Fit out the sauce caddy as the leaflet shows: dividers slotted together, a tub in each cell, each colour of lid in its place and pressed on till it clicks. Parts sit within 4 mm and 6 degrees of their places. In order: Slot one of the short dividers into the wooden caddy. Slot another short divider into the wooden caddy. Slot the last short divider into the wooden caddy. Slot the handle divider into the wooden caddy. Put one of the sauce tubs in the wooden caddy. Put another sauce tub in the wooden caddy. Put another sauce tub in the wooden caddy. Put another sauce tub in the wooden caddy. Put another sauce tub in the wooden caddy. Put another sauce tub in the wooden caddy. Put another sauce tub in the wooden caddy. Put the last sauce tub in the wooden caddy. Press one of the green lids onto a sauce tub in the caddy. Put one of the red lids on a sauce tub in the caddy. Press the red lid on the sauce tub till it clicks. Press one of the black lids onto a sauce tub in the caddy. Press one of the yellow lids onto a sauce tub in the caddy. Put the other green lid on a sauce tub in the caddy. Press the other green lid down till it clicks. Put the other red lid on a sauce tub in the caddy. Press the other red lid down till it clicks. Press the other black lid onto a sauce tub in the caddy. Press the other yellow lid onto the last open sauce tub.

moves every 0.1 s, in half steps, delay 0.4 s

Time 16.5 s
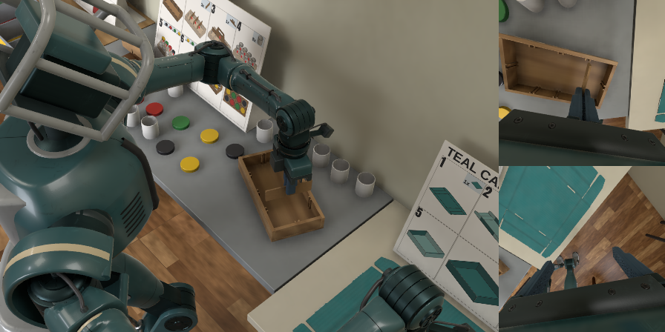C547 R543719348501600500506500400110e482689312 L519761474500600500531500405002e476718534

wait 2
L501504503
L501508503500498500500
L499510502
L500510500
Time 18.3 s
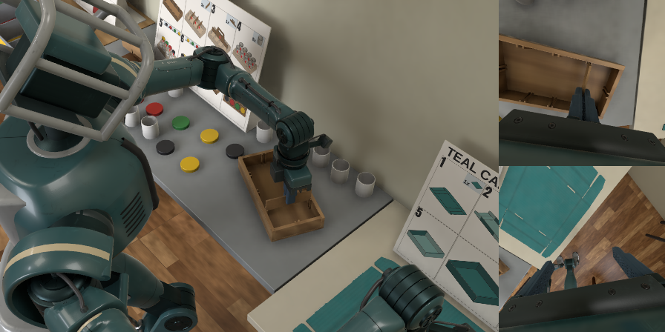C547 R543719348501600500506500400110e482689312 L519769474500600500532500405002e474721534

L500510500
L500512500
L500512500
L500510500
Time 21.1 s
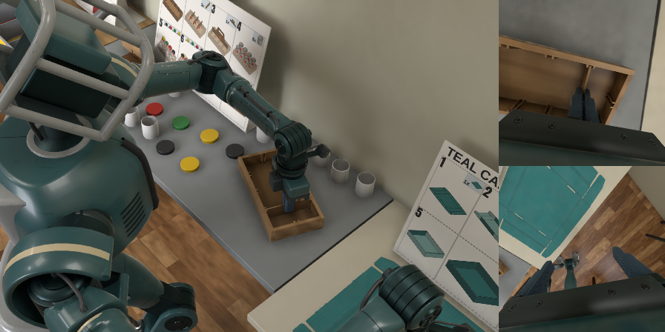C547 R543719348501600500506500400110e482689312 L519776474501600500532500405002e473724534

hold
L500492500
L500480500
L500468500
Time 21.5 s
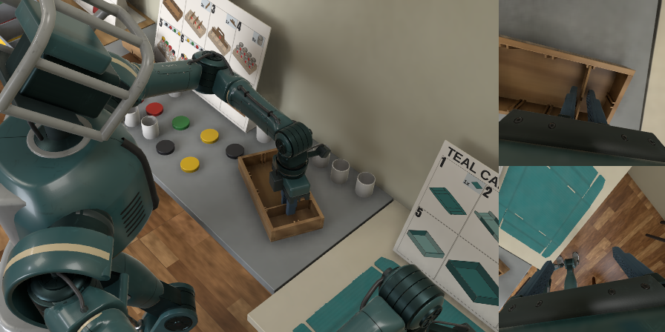C547 R543719348501600500506500400110e482689312 L519776474500600500532500405019e473724534

L499462502
L497454505
L489448512500498500500
L474454528500490500500
L457468546502482501500
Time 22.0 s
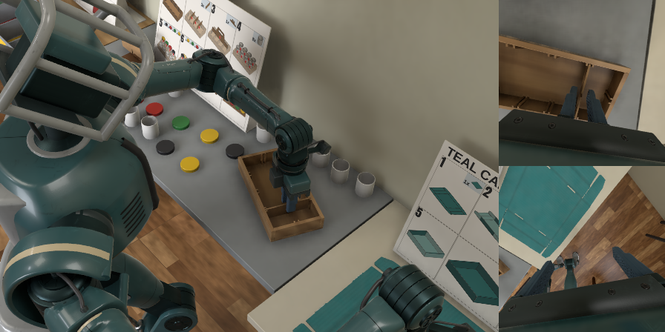C547 R543719348501600500506500400110e482689312 L519773474500600500532500405019e473723534

L445484560502474501500
L438496567500468500500
L435500567500466500500
L434500566499466502500
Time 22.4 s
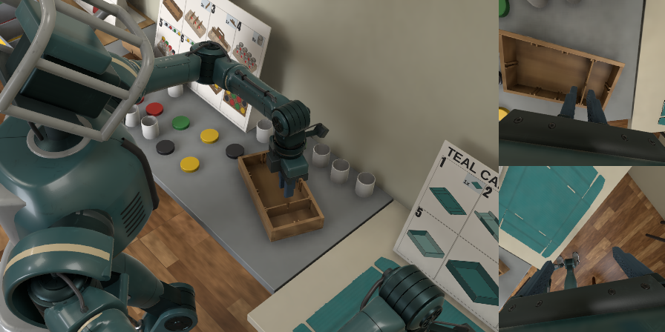C547 R543719347501600500506500400110e482689312 L516762477500600500535500406019e472719538

L431502570499466502500
L434500569500466500500
L434500569502466501500
L432500568501466503500
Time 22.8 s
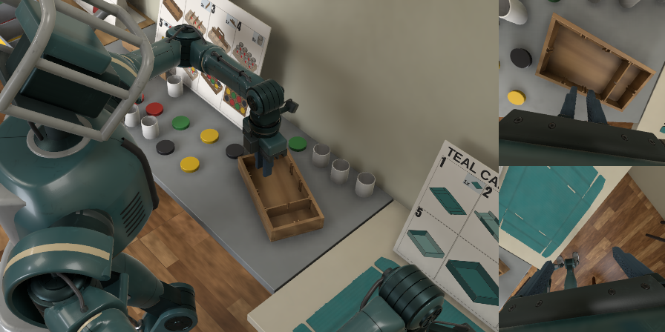C547 R543719348501600500506500400110e482689312 L503760491501600500555500416019e457715550

L435500567499468502500
L435498567500468500500
L431498570500466500500
L431500570500466500500e401422479
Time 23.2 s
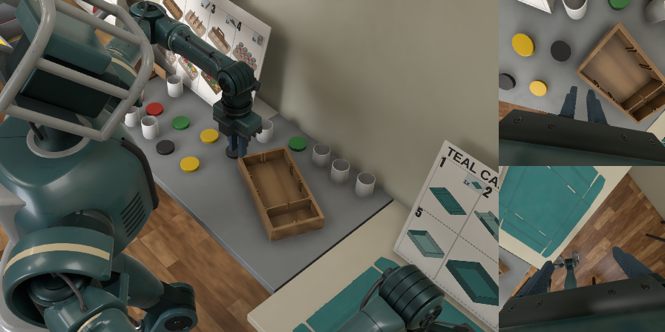C547 R543719348501600500506500400110e482689312 L488760506500600500575500433019e435705559

L434500569502466501500
L434500569500466500500
L434500569499468502500
L434498569500466500500
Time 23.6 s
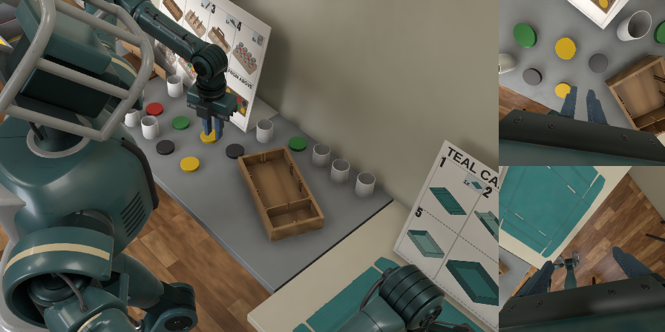C547 R543719348501600500506500400110e482689312 L474760520500600500589500454019e412687560

L434498569502466501500
L434498569502466501500
L432500568500466500500e451478458
L432498568500466500500
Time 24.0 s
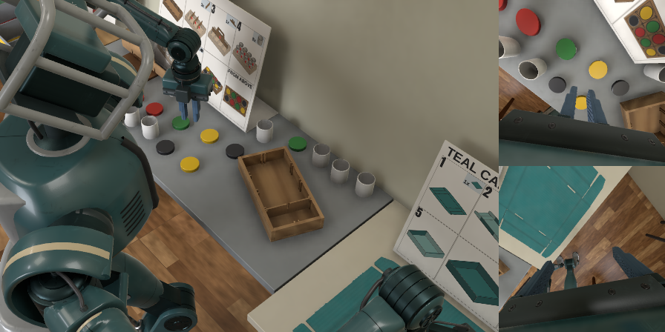C547 R543719348501600500506500400110e482689312 L461760533500600500597500475019e393673552

L435498567500466500500
L434500569501466503500
L434500569501468503500
L436500570500468500500
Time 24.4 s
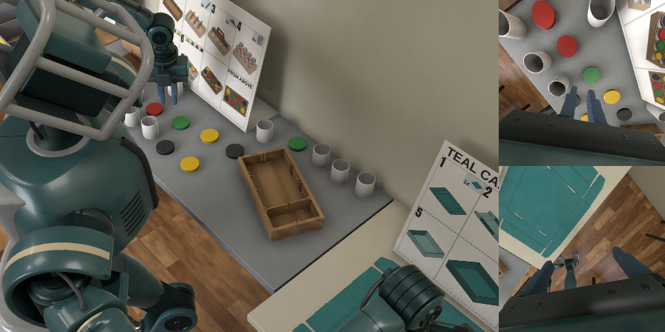C547 R543719347501600500506500400110e482689312 L445760550500600500600500504019e381665543

L436502570500466500500e479510488
L434502569502466501500
L435502567502466501500
L436500566500468500500
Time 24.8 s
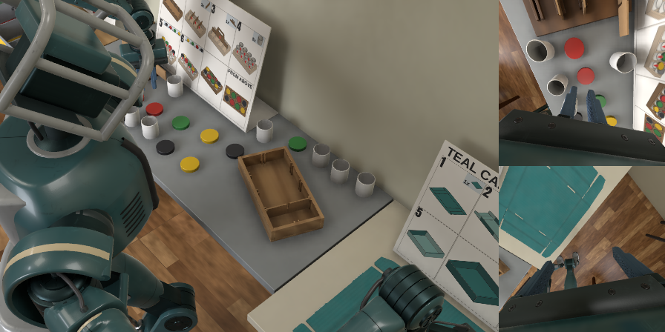C547 R543719348501600500506500400110e482689312 L432759563499600500597501526019e375663537

L440500563500472500500
L448502556502478501500
L455510549502488501500
L462516539
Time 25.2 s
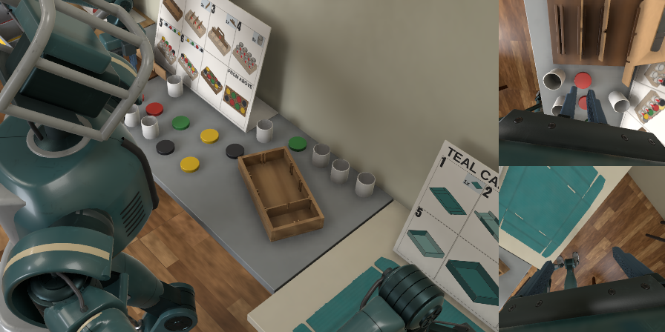C547 R543719348501600500506500400110e482689312 L416760580500600500585500552019e372665535

L470524530
L481530521
L491528510
L498522503
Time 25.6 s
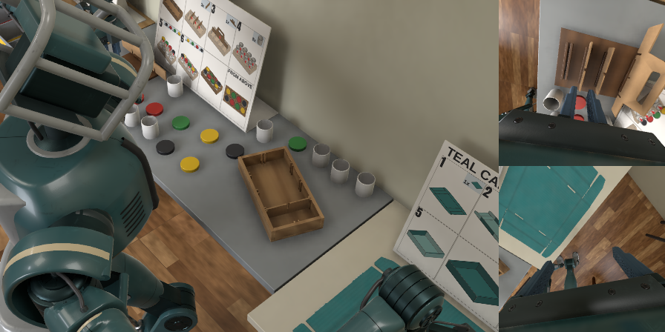C547 R543719348501600500506500400110e482689312 L404761593500600500575500566019e371669536

L500512500
hold
hold
hold
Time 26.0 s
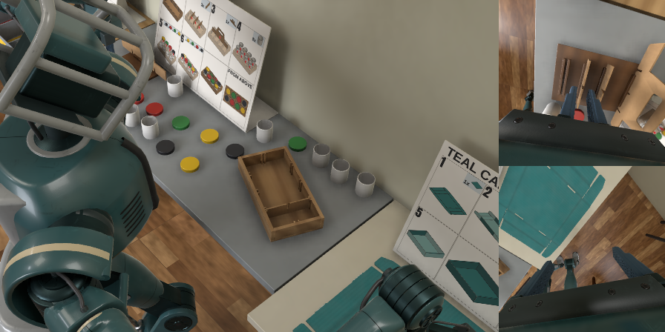C547 R543719348501600500506500400110e482689312 L400766598500600500576500566019e372674539

L500504500
L499510502
L501518503
L501522503
L500522500
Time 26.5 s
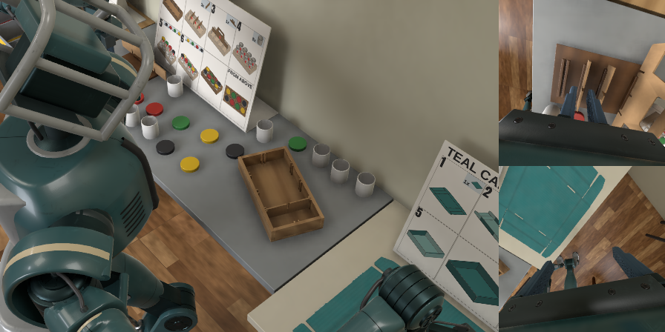C547 R543719348501600500506500400110e482689312 L400768598500600500576500566019e372674540

L500522500
L500518500
L500512500
L500506500
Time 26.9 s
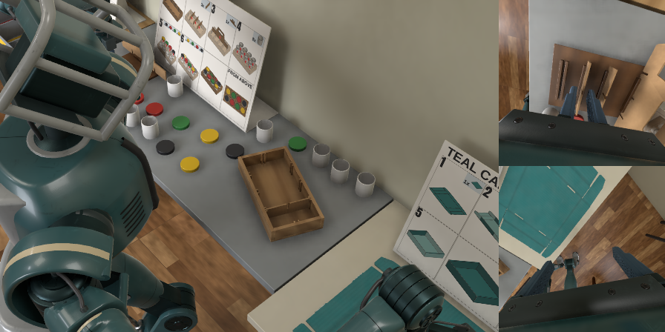C547 R543719348501600500506500400110e482689312 L400771598500600500576500566019e373676541

L500502500
hold
L500500500500500500481
hold
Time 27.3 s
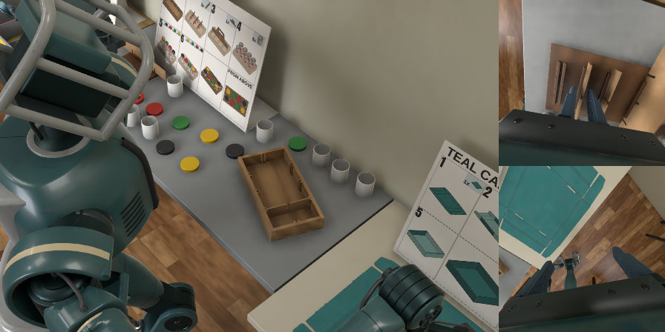C547 R543719348501600500506500400110e482689312 L400775598500600500576500566019e374678542

hold
hold
hold
hold
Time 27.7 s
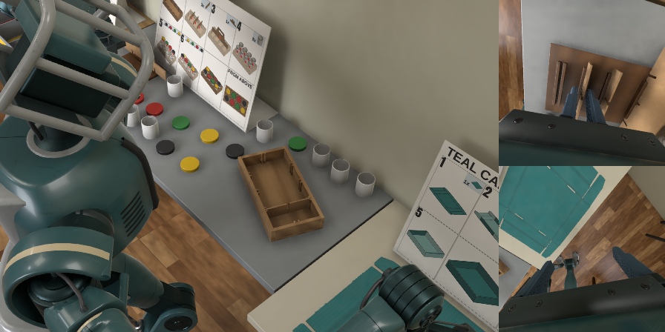C547 R543719348501600500506500400110e482689312 L400775598500600500576500566011e374678542

L498490499
L498480499
L498470499
L498460499
L500450500
